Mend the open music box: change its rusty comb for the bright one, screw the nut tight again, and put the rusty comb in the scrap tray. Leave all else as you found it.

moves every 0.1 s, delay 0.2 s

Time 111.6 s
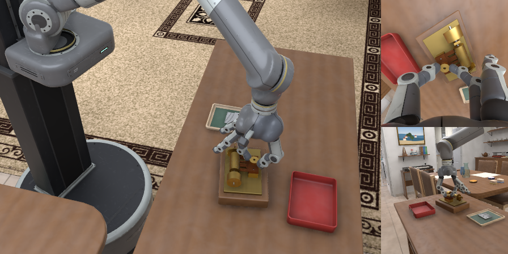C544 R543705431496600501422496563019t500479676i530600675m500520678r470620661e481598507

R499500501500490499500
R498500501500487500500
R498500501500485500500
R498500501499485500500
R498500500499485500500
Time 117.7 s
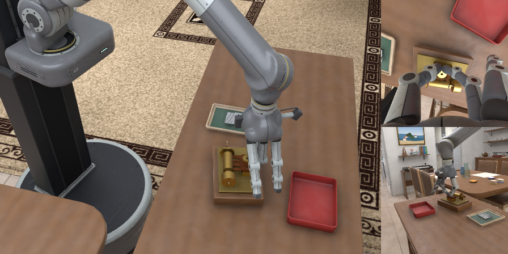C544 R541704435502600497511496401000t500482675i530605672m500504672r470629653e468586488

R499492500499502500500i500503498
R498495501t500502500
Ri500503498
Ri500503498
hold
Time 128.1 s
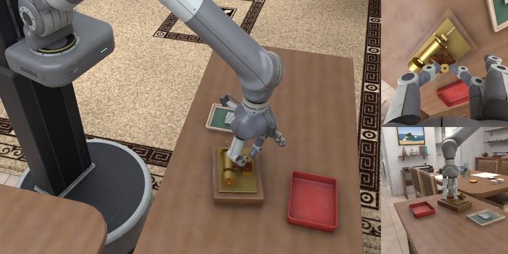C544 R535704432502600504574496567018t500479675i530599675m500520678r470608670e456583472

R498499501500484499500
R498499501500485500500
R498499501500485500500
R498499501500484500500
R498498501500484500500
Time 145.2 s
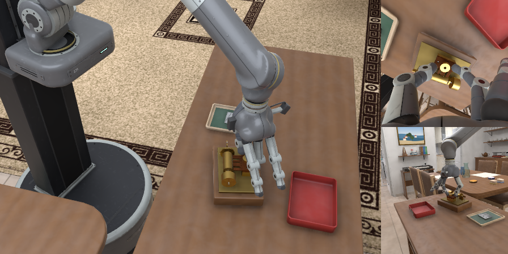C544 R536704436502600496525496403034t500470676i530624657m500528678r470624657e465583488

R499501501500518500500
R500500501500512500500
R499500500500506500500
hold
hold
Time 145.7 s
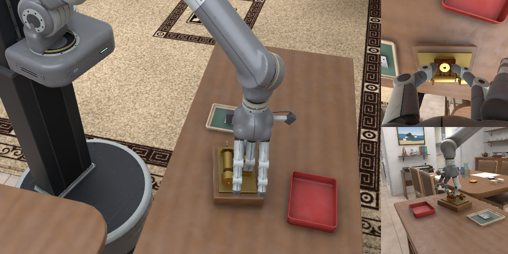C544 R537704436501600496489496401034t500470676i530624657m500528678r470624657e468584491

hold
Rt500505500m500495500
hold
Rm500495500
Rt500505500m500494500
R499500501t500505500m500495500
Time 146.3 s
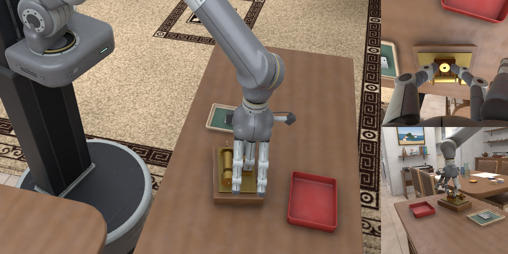C544 R537704436501600496488496401027t500474676i530624657m500524678r470624657e468584491

Rt500505500m500494500
Rt500501500m500498499
Rt500504499i500498501m500492497r500498502
Rt500508497i500494505m500485494r500494505
Rt500511495i500493506m500481492r500493506
Ri500492506r500492506
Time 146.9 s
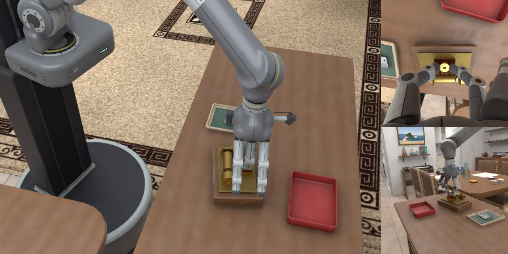C544 R537704436501600496489496401019t500478676i530622659m500520678r470623658e468584491

Rt500511496i500492506m500481493r500492506
Ri500492506r500492506
Ri500492505r500492505
Ri500492505r500492505
Ri500492505r500492505
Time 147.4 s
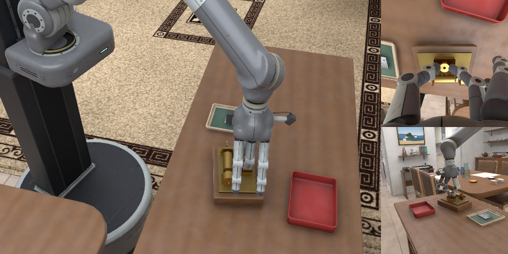C544 R537704436501600496489496401018t500478675i530611668m500519678r470611667e468584491

Ri500492505r500492505
Ri500492505r500492505
Ri500494503r500492504
hold
R499500502500497500500
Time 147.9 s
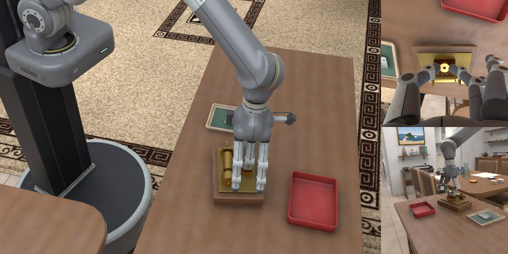C544 R537704436501600496489496401018t500478675i530599675m500519678r470599674e468584491

R499500502500493500500i500498501r500497501
R499500501500490499500
R498500501500488499500
R498500501500485500500
R499500502500484500500
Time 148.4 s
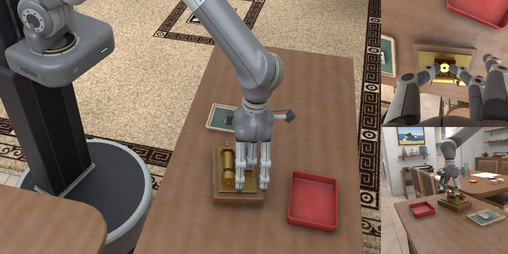C544 R536704436502600496500496400018t500478675i530596676m500519678r470595676e467583490

R499500502500483500500
R499501502500483500500
R499501502500483500500
R499500502500483500500
R499501502500484500500
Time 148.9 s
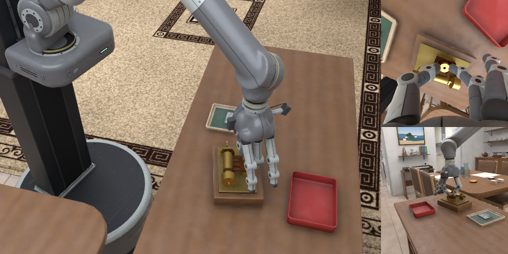C544 R536704436503600497535496406017t500479675i530596676m500519678r470594676e465583487

R499501502500483500500
R499500502500483500500
R499500502500483500500
R499500502500483500500
R499500502500483500500
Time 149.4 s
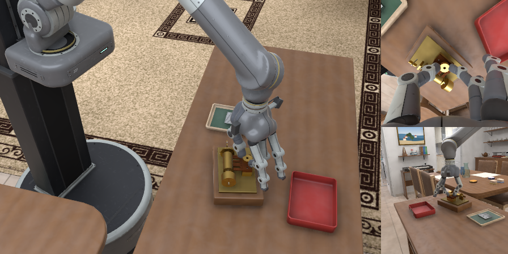C544 R535704435504600497561496421017t500479675i530596676m500519678r470594676e464582485

R499500502500484500500
R498500502500484500500
R498500503500483500500
R498500503501483500500
R498500503501483500500
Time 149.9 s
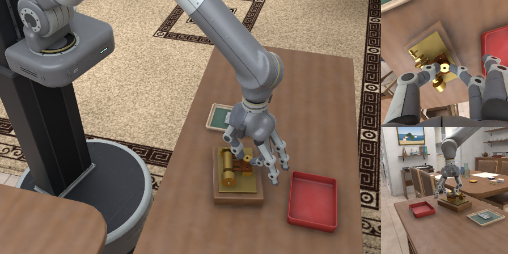C544 R535704435505600498583495444017t500479675i530596676m500520678r470594676e462582483

R498500503500485501500
R498500503500487501500
R498500503500490500500
R498500503500493500500
R498500503500495500500
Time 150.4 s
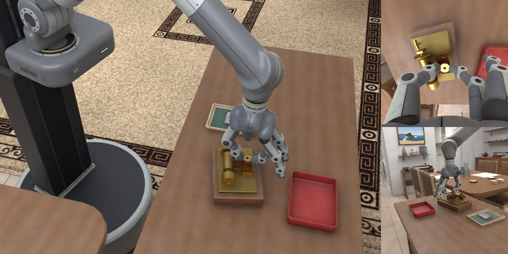C544 R535704434505600500596496472017t500479675i530596676m500520678r470594676e461582480

hold
hold
R498500502501498500500
R499499502500495500500
R499500502500493501500
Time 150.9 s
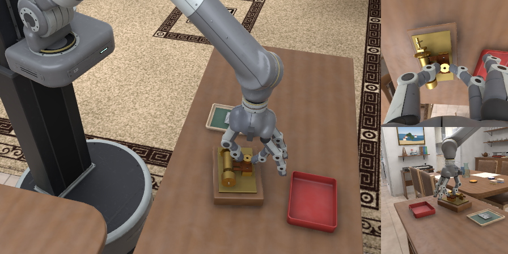C544 R535704434505600500597495477017t500479675i530596676m500520678r470594676e460581480

R499500502500490501500
R498500502500487500500
R498499502500485500500
R498499502500484500500
R498500502500484500500
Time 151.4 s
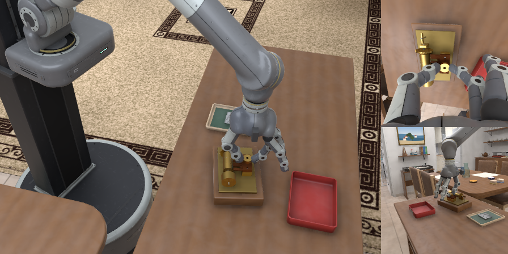C544 R535704434504600501600496499018t500479675i530596676m500520678r470594676e459582478

R499499502500484500500
R499500501500484500500
R498500502500484500500
R498500502500484500500
R498500502500484500500
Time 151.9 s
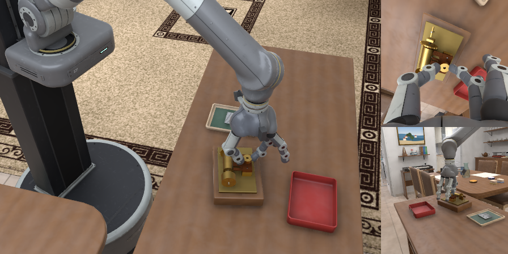C544 R535704433504600502595496531017t500479676i530596676m500519678r470594676e458582476

R498500502500484501500
R498500502500484501500
R498500502500484500500
R498500502500483500500
R498499502500484500500
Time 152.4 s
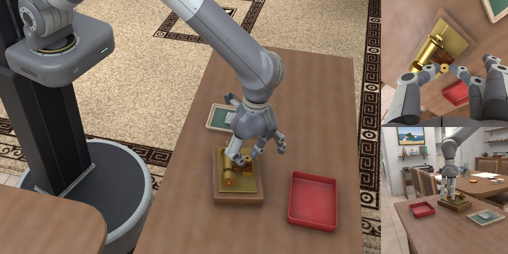C544 R535704432503600503583496556017t500479676i530596676m500519678r470594676e457582474

R498499501500484500500
R498499501500484500500
R498499501500484500500
R498499501500484500500
R498499501500484500500
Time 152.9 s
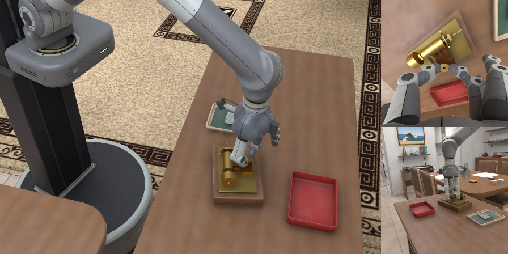C544 R536704432501600504558496581017t500478676i530596676m500519678r470594676e455583471

R498499501500484500500
R498499502500484500500
R498499502500484500500
R498499501500484500500
R498499501500484500500
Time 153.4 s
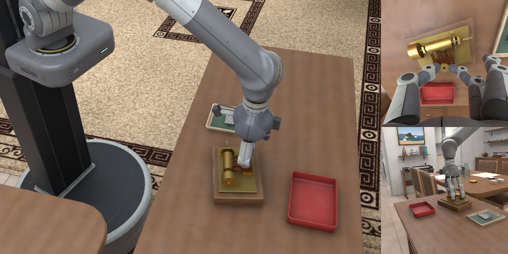C544 R536704432500600505533496594017t500478676i530596676m500519678r470594676e454583469

R498499501500486500500
R498499501499489500500
R498499501499492500500
R497498501500494500500
hold
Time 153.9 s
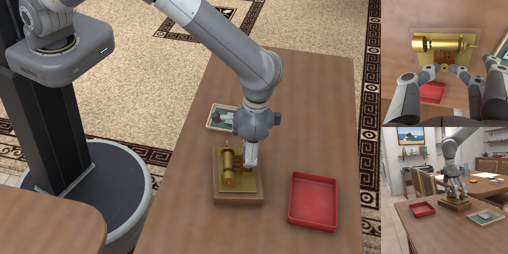C544 R537704432499600504508496600017t500478676i530596676m500519678r470594676e453584467

hold
R498500501t500509497m500486495
R497501501t500503499m500495499
Rt500499500m500501500
Rt500498500m500502500
R498501501500505500500t500497500m500503500
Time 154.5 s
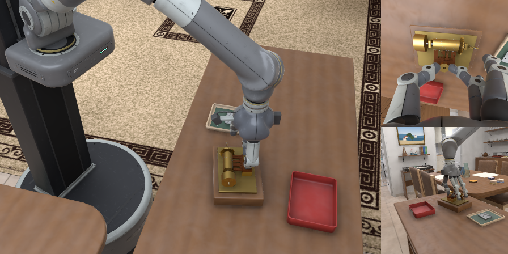C544 R537704432499600504503496600019t500477676i530596676m500519679r470594676e453584467

R499501501500511500500t500496500m500504500
R499500501500516500500t500493500i500514492m500507500r500514493
R499500501500522500500t500496500i500517490r500517491
R499500501499528500500i500517490r500517490
R499501501499532500500i500516489m500501500r500516489
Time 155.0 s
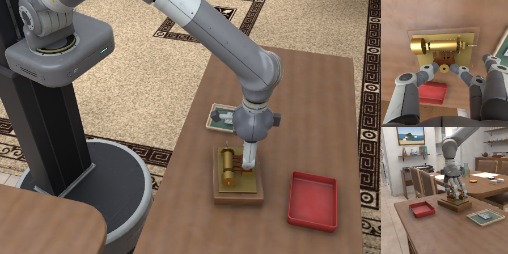C544 R536704432499600505518495598028t500473676i530598675m500524679r470596675e453584468

R499501501500534500500i500513490r500514490
R499500501500534500500r500511492
R499500500500534500500i500505496r500506495
R499499501500534499500i500504496
R499499501500535500500r500501499
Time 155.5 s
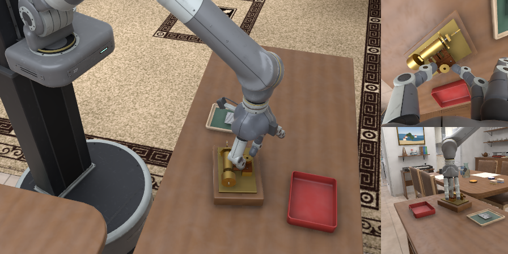C544 R535704432502600504572496570034t500471676i530621660m500528679r470622659e456583472

R498500501500534500500i500502498r500503497
R499501502499534500500
R499500502499534500500r500503497
R499500502500534500500r500503497
R499501501500534500500
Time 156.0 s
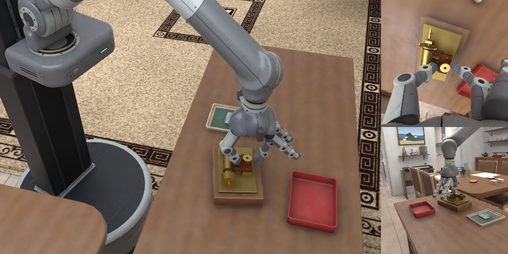C544 R535704433504600502599496510034t500471676i530625657m500528679r470623659e459582477

R498501501500534500500
R498501502500534500500
R498500501500534500500
R499500501500534500500
R499500501500534499500
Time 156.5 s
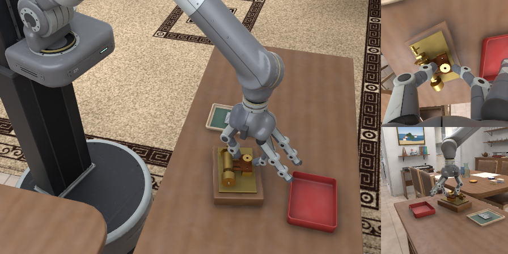C544 R535704435504600499584496445034t500471676i530625657m500528679r470622659e462582482

R499501501499534499500
R500501501500534500500
R500501502500534500500
R499500501500529500500
R498500501500524500500
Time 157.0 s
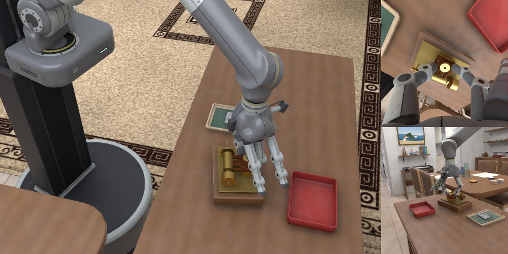C544 R536704436503600497525496403034t500471676i530625657m500527679r470622659e466583488

R499500500500518500500
R499501501500512500500
R499501501499506500500
hold
R499500501500500500500
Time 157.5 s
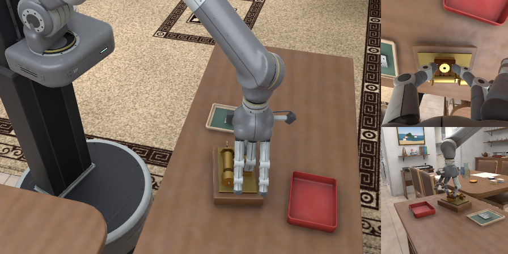C544 R537704436501600496489496401034t500471676i530625657m500527679r470622659e467583491

hold
hold
Rt500505500m500494500r500503498
Rt500506500
Rm500494500
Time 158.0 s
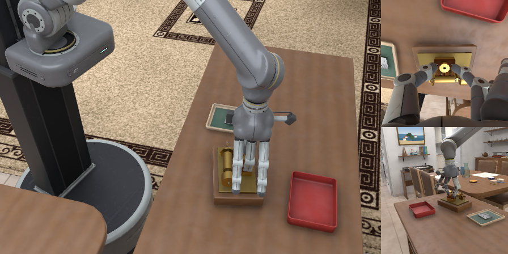C544 R537704436501600496488496401033t500471676i530625657m500527679r470622659e467584491

Rt500506500m500493500
Rt500506500m500494500
R499500502t500506500m500498499
Rt500504498i500498502m500492497r500499501
Rt500508497i500493506m500485494r500494505
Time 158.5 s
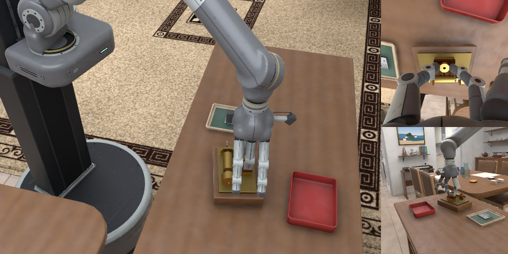C544 R537704436501600496488496401020t500478677i530625657m500521679r470625657e467583491

Rt500510495m500479491r500493506
Ri500493506r500492506
Rt500511496i500492506m500479492r500492506
Ri500492506r500492506
Ri500492506m500480493r500492505
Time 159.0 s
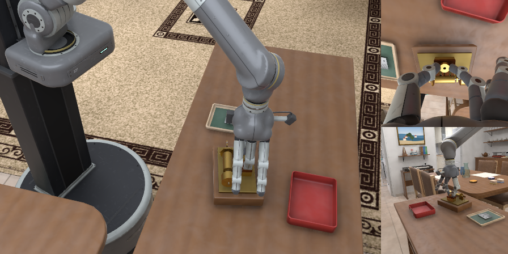C544 R537704436501600496488496401018t500479676i530617664m500520678r470616664e467584491

Ri500492505r500492505
Ri500492505r500492505
Rr500492505
Ri500494503r500492505
Rm500480492r500491504
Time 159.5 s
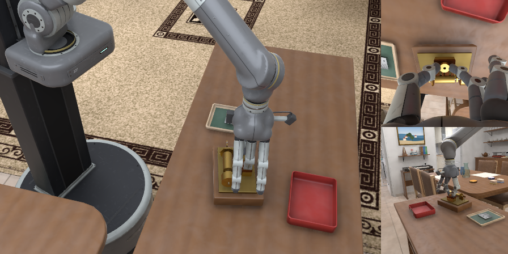C544 R537704436501600496488496401018t500479676i530605672m500520679r470604671e467584491

R499500501500498500500i500495502
R499500501500495500500i500495502r500495502
R499500501500492500500
R499500501500489500500i500496502
R498500501500486500500
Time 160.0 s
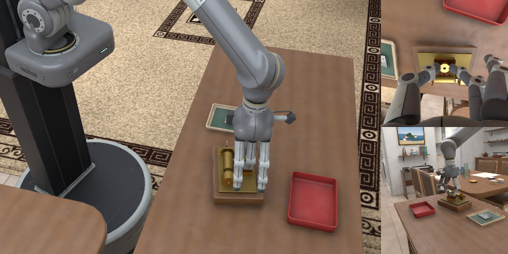C544 R537704436501600496493496400018t500479676i530598675m500520678r470595676e467584491

R498500501500484500500
R499500501500483500500
R499500501500483500500
R499500502500483500500
R499500502500483500500
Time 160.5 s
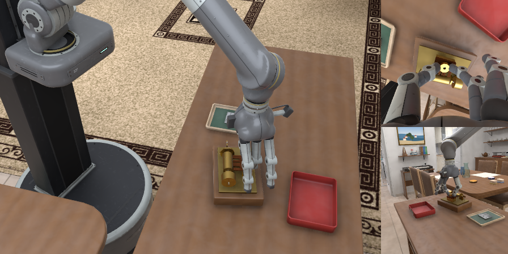C544 R536704436502600496525496403017t500479676i530595676m500519678r470595676e466583488

R499500502500484500500
R499500502500484500500
R499500502500483500500
R499500502501483500500
R499499502501483500500
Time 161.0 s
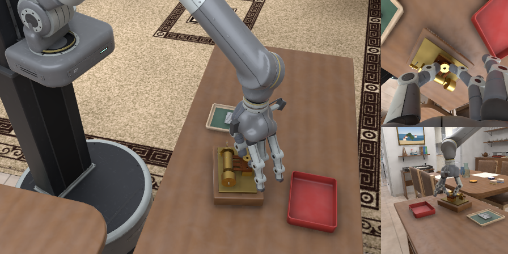C544 R536704435503600497552496415017t500479676i530595676m500520678r470595676e464582486

R499499502500483499500
R499500501500483499500
R499500501500484500500
R499500502500484500500
R499500502500483500500
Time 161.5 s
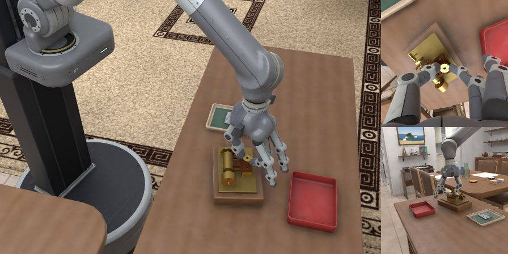C544 R535704435504600499579496439017t500479676i530595676m500519678r470595676e462582483

R499500502500483500500
R499500502500484500500
R499500501500486500500
R499499501500488500500
R498499502500491500500
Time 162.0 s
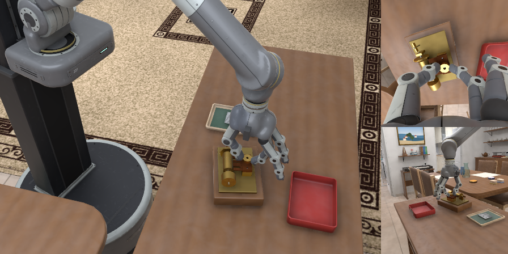C544 R535704434505600500594496466017t500479676i530595676m500519678r470595676e461582480

R498500502500494500500
R498500501500497500500
hold
hold
R498499502500498500500
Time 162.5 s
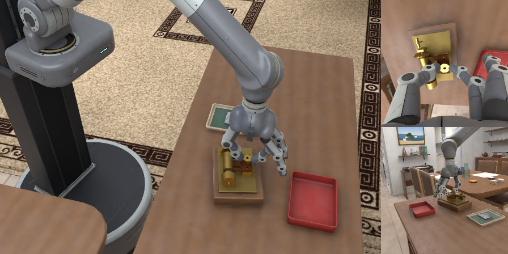C544 R535704434505600500597496476017t500479676i530595676m500519678r470595676e460582479

R498499502500495500500
R498500502500492500500
R498500501500490500500
R499499501500487500500
R499499501500484500500
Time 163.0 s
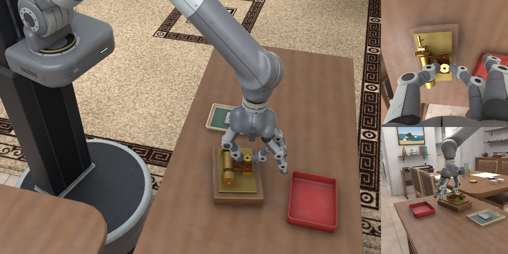C544 R535704434505600501599495487017t500479676i530595676m500519678r470595676e460582478

R499499502500484500500
R499499502500484500500
R499499501500484500500
R498498501500484500500
R498498501499483500500
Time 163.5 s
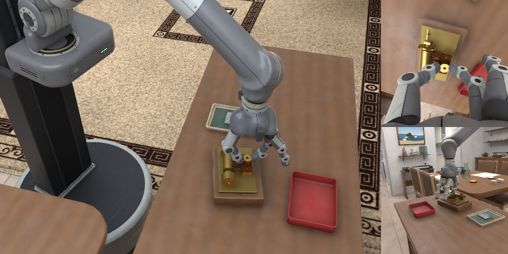C544 R535704433504600503598496518017t500479676i530595676m500519678r470595676e458582476

R498499501499484500500
R498499502500484500500
R498499502500484500500
R498499501500484500500
R498500501500484500500
